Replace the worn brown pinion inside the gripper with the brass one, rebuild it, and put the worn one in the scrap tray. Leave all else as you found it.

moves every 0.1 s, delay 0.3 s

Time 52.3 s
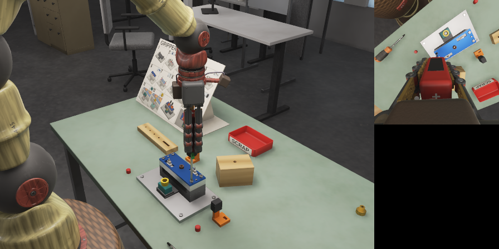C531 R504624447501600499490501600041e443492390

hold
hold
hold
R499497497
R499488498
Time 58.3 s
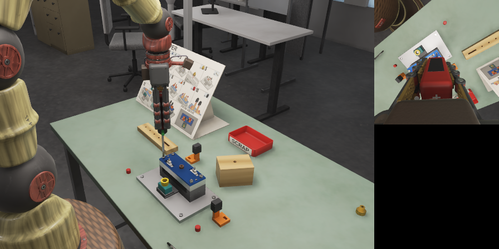C531 R482624476502600499490501600041e441494402

R503473500
R507470503
R515483509
R521500514
R517515512
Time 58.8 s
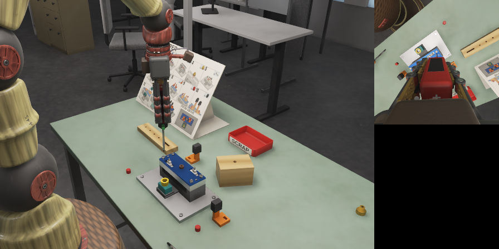C531 R483618476502600499490501600041e440493399

R507519505
R499511498
hold
R499496497
hold
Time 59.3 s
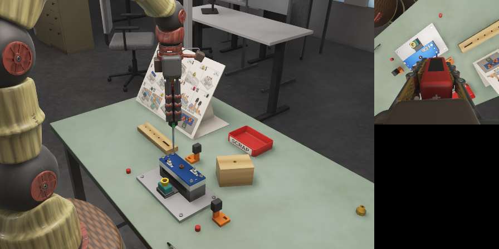C531 R490622482501600498490502599041e445495406

hold
hold
R500499498
R499501498501500499500
R499503498
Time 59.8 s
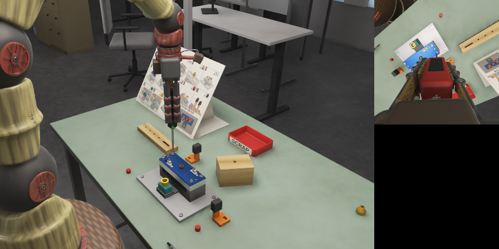C531 R490622481502600499490501599041e444495406

R500504498
R500505499
R500506499
R501505498
R501506497
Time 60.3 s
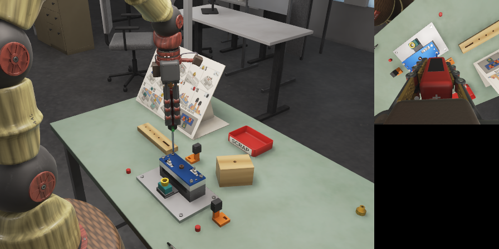C531 R489624481503600500490500600041e445496406

hold
R500506498
hold
hold
R500507497
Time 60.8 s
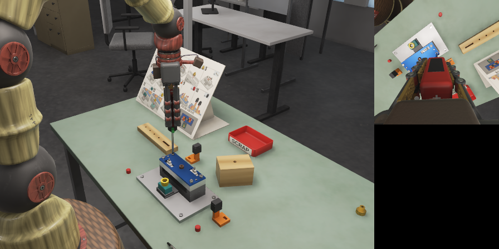C531 R489625481502600500490500600041e445496407

hold
R499506497
hold
hold
hold
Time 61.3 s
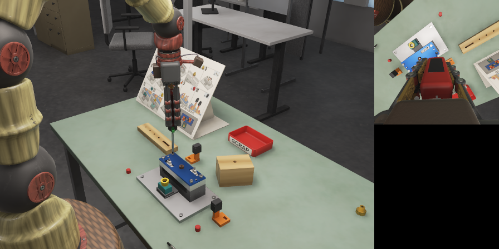C531 R490625481502600500490500600041e445496407

R500506497
hold
R499506497
R499506497
hold
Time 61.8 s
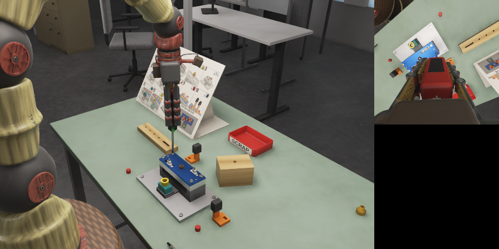C531 R490625481502600500490501600041e445496407

hold
R499506497
hold
R499506497
hold
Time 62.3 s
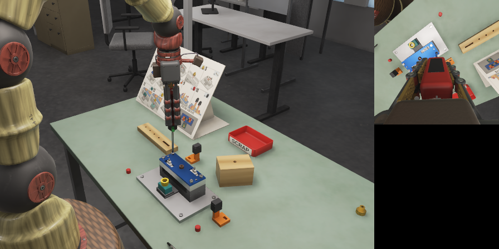C531 R490624481502600500490501600041e445496407

hold
hold
R499506497
hold
hold
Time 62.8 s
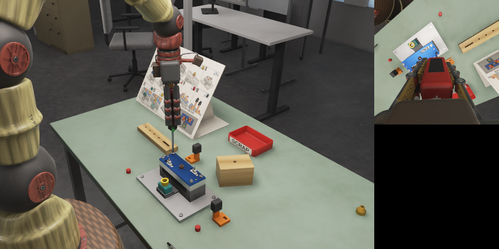C531 R490624481503600500490500600041e445496407

hold
hold
hold
hold
R499497497
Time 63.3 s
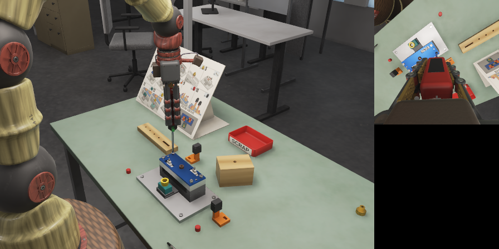C531 R490624481503600500490500600041e445496407

R500488497
R501476497
R505468496
R519471495
R535479494
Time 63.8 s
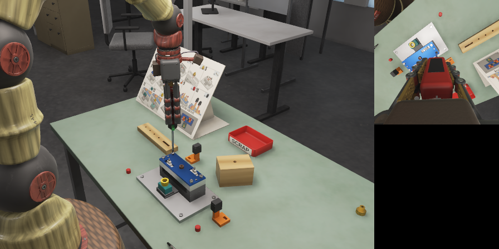C531 R490622481503600500490500600041e444496406

R546490493
R551498492
R551502491
R550503491
R549505491
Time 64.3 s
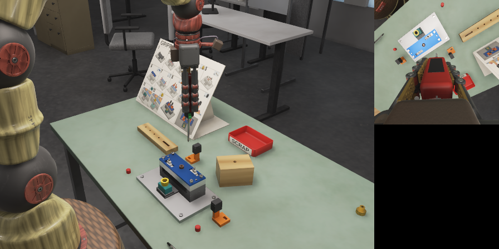C531 R505612479502600500490500600041e447495403

R548508491
R543515492
R536521493
R521522495
R507518497
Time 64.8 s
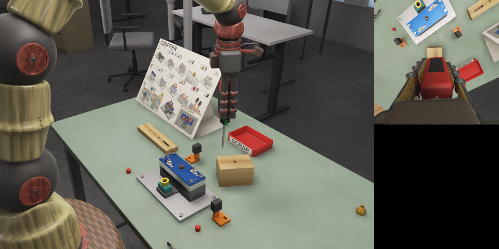C531 R531616475502600500490500600041e461500409

R499509499
hold
hold
hold
hold
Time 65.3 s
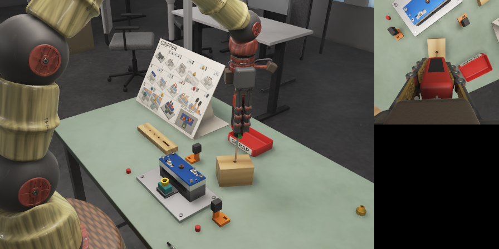C531 R539626474503600500490500600041e469505412

R499500498501499499500
R498502498
R497503498501500499500
R498503498
R499503498
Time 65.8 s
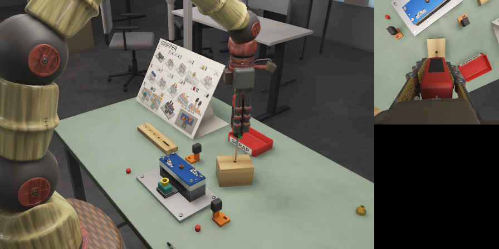C531 R539627474504600500489500599041e469505412

R500503499
R500502499
R500502499
R500502498
R500502498
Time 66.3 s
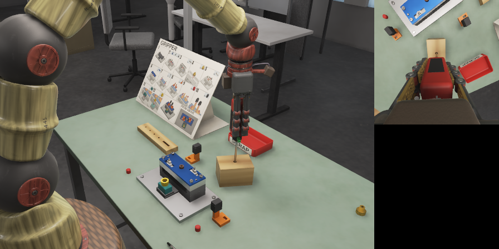C531 R538629474504600501490500599041e469506412

hold
R499499499
hold
hold
hold
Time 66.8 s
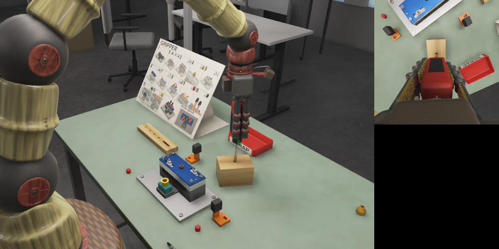C531 R538631474504600501490500599041e470506413

hold
R500497498
R499497498
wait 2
R500497499
hold
R500501498
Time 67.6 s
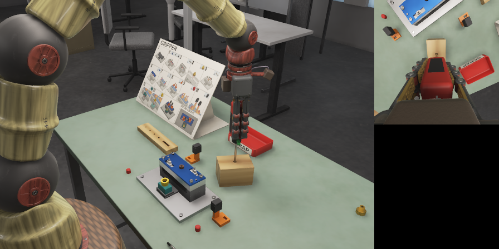C531 R538631474504600501490500599041e469506413

R500510498
R499519498
R499522499
R499519499
R500513499
R500507498
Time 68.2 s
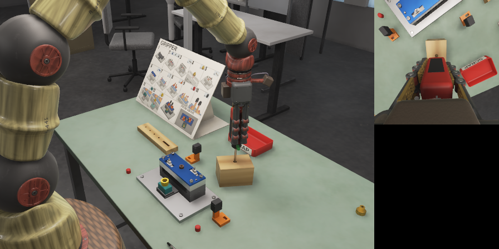C531 R538637474504600501490500599041e471508414

hold
hold
R499498499500500500521
hold
hold
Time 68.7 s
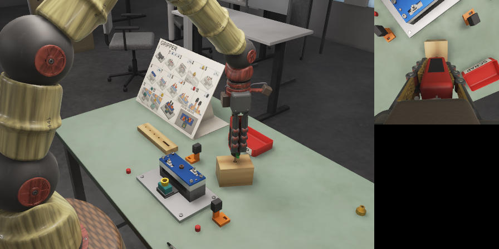C531 R538643474504600501490500599041e473511416

hold
hold
hold
hold
hold
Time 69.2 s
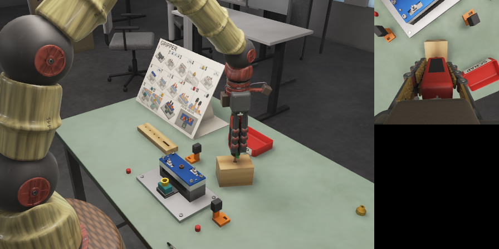C531 R538643474504600501490500599052e473511416

hold
hold
R500490499
R500481499
R500471499
R499468498
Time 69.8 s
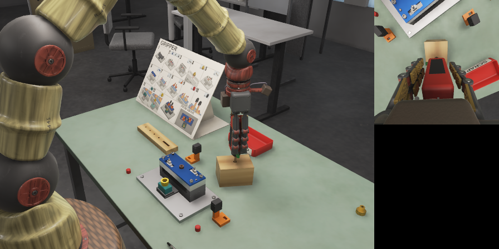C531 R538643474504600501490500599062e473511416

R500465499
R501465499
R501465499
R500466499500501500461
R499464498500504500500
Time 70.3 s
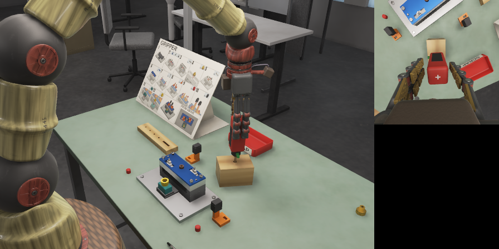C531 R538628474504600501490499599062e469506412

R497462496500508501500
R489464491500513501500
R480474485500516501500
R470493477501519501500
R464510472501521501500
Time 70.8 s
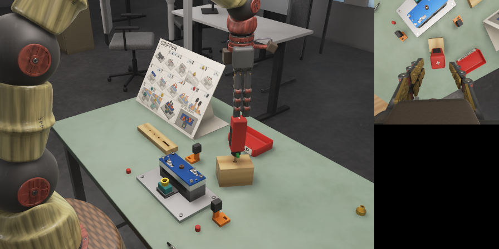C531 R537610473504600501498499600059e464500407

R463523471500522501500
R466529474500523501500
R471537478500523502500
R477542481500522502500
R483546485500522501500
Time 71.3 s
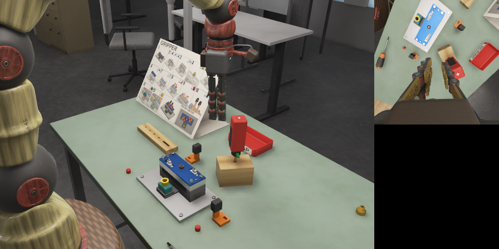C531 R520612461503600501534498594023e452494398

R487548489500522501500
R491548493500522501500
R495546495500520501500
R498535497500514500500
R499523498
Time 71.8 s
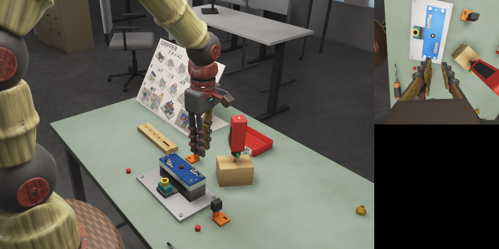C531 R511636454501600500569499573023e453497399

R499509498501501500500
R499502498
hold
hold
hold
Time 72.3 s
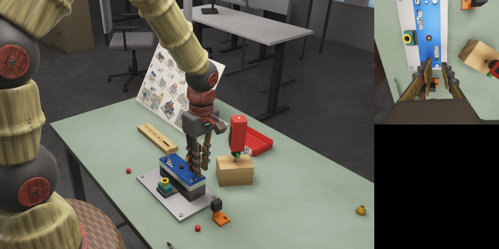C531 R510651453500600500580500560023e460503405

hold
R501503499
R501508499500501500500
R501510499
R500508499
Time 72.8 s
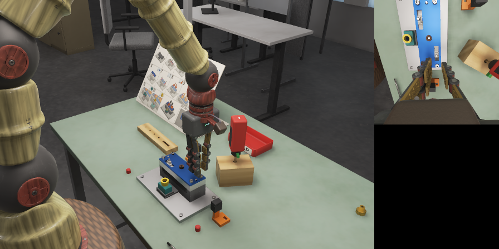C531 R510651453500600500580500560023e460503405

R499504498
hold
R499499498500500500484
hold
hold
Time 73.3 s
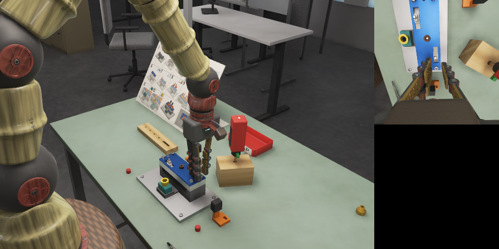C531 R510655453500600500580500560023e462505407

hold
hold
hold
hold
hold
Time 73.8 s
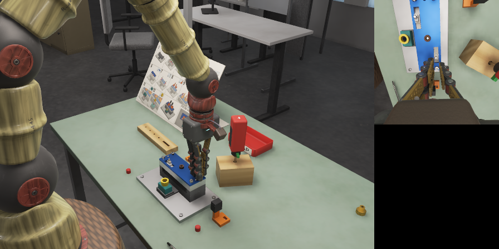C531 R510655453500600500580500560010e462505408

R500498499500500500497
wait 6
R500492498
R500486498
R500481498
R499479499
R500472500
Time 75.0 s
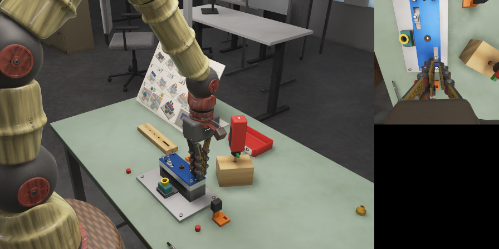C531 R510654453500600500580500560010e462505407

R499468502
R493469512
R486474525500500500500
R480485539
R476497546
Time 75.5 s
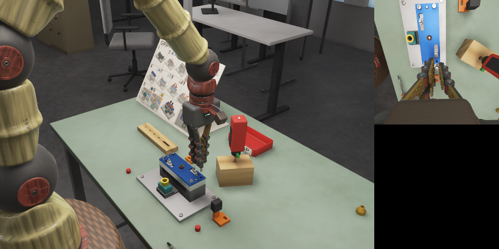C531 R510642453500600500580500560010e456499402

R474505548
R474507548
R474507547
R474508546
R475509547
